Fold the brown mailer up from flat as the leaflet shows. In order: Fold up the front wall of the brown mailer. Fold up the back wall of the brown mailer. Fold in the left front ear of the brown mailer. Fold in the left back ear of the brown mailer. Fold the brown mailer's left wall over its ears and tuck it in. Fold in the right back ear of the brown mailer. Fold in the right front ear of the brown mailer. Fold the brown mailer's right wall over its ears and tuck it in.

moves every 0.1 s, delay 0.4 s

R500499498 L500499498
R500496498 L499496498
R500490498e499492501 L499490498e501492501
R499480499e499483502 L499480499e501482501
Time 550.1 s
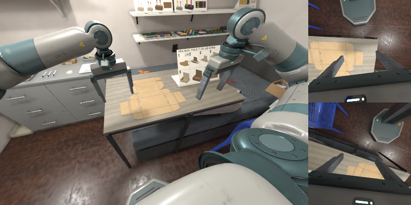C545 R568581347500600500412500453128e641552326 L457589349500600500412500453128e392536297 E472546

R499471499e499474502 L500471499e501473501
R499465498e497471504 L500466498e502469501
R499465498e498471503 L500466498e502469501
R499467498e498471503 L500467498e502470501
R499471499e499472501 L500471499e501472501
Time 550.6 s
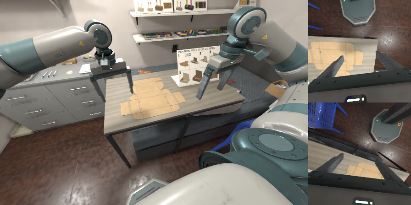C546 R568581346500600500412500453128e641552326 L457588349500600500412500453128e392535296 E472546

R500477499e502472498 L499477499e501476501
Re503480497 L499486499
R500493498
hold
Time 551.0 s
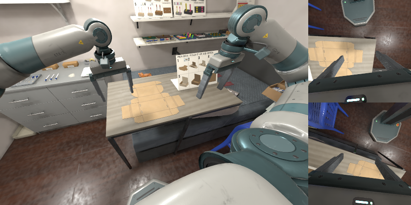C545 R568580347500600500412500453128e640552327 L457587349500600500412500453128e392535296 E472546

hold
hold
B500497497
B499487490
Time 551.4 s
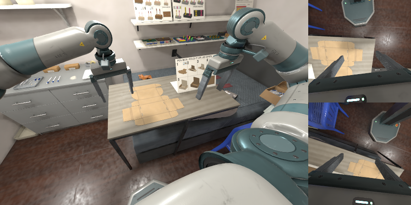C545 R568581347500600500412500453128e641552326 L457589349500600500412500453128e392536297 E472546

B497473480
B496459470
B495450463
B494446459
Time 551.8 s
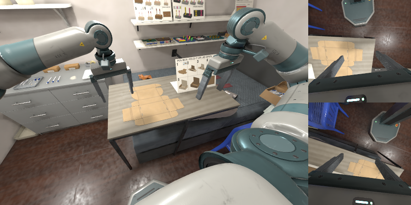C545 R568581347500600500412500453128e641552326 L457589349500600500412500453128e392535296 E472546

B494447460
B495453464
B496464472
B497477482
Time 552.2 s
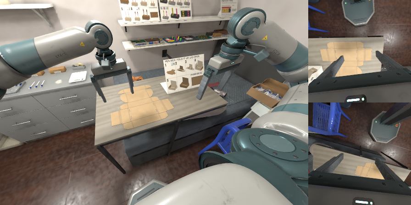C545 R569581347500600500412500453128e643551326 L458589349500600500412500453128e393535297 E473546

hold
hold
hold
hold
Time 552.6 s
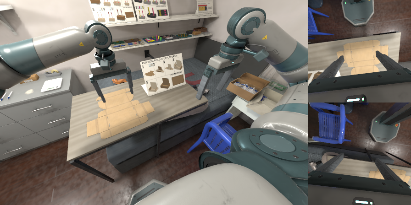C546 R568582346499600500412499453128e639552325 L457589348499600499412499453128e389535295 E472546

hold
hold
hold
hold
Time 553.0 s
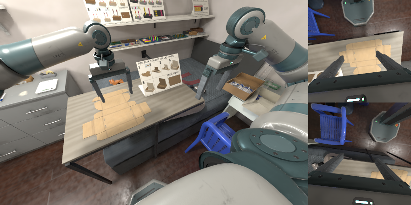C545 R568581346500600500412500453128e641552327 L457589349500600500412500453128e391535296 E472546

hold
hold
hold
L501499498
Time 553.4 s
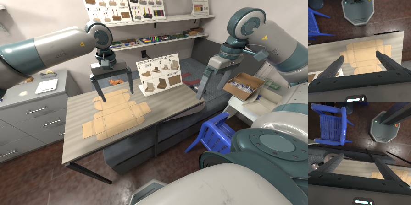C545 R568581347500600500412500453128e641551325 L457589349500600500412500453128e391535296 E472546

hold
E504500
E524498
E554495
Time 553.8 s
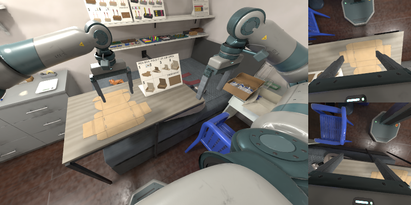C545 R568581347500600500412500453128e641552326 L457589349500600500412500453128e392535296 E472546

E584492
E597491
E588492
L499499499 E559494
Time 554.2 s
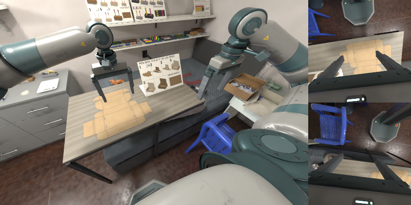C545 R571581345500600500411500455128e643552323 L460589350500600500411500455128e393535299 E474546

hold
hold
hold
hold
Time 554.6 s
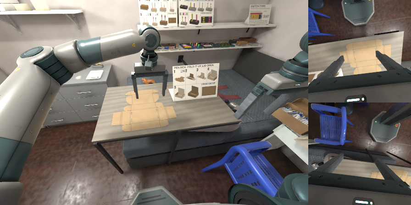C543 R606582315500600500401500488128e666552269 L503590357500600500401500488128e423536332 E494544

hold
hold
R489508517500508500460e496510527 L488507507500492500460
R479517534500516500460e491517547 L477515514500484500460
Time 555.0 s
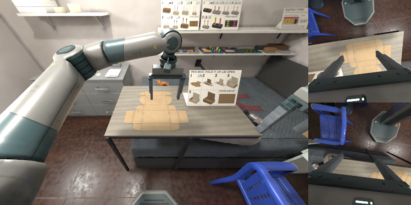C543 R614582303500600500400500499128e669552251 L517590356500600500400500499128e434536340 E500543

R470526549500522500460e487518560 L467522522500478500460
R467529554500524500460e484511558 L464525525500476500460
R468529554501525499460e483504553 L463525525500476500460
R469529553501525500460e482501549 L464524524501476500460
R470529553501525500467e480502548 L465523524501475500460
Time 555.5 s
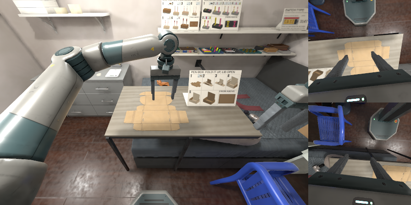C543 R610586310500600500400500509074e668555258 L513593359500600500401500489088e431538341 E500543

R470529555501525500500e478507548 L465524524501475500484
R470530556501525500500e475506549 L465525524500475500500
R470530555502525500500e474506546 L465526524500476500500
R471529554502525499500e473506544 L466526524500476500500
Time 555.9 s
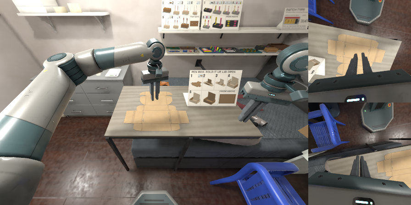C543 R601595327500600499407500536000e663558275 L501601367500600500407500463003e423542339 E500543

R471528554502525500500 L466523524501476500500
R471529554502525500500 L466523523501475500500
R471529555501525500500 L466524523501475500500
R471529556501526500500 L466524524501475500500
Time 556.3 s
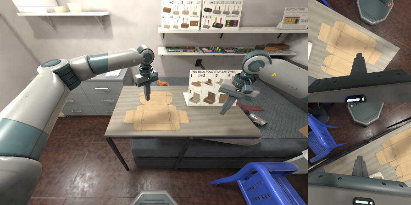C543 R591605345500600499421501561000e655558291 L490609375500600499421499438000e415547338 E500543

R471528557501526500500 L466524525501476500500
R470529556502525500500 L464525525500476500500
R469529555502525500500 L464526525500476500500
R469530553502525500500 L464526526501475500500
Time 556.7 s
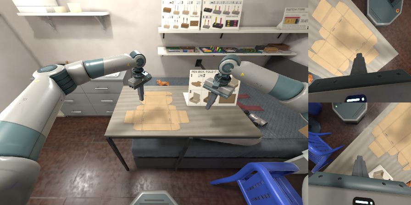C543 R582614363500600499441501580000e644562305 L480617383500600500442500419000e409551336 E500543

R470532552502525500500 L465528525501475500500
R472534551501524499500 L465530524501475500500
R474538549501522500500 L467535522501477500500
R481547537501517500500 L475546515501482500500
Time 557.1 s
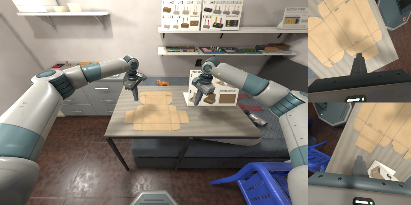C543 R572624381500600499466501594000e631567317 L468625392500600499466499406000e405556335 E500543

R488553524502511500500 L485553509501489500500
R495545510502506500500 L493545503
R498530503 L498529501501498500500
R500514500 L500512500
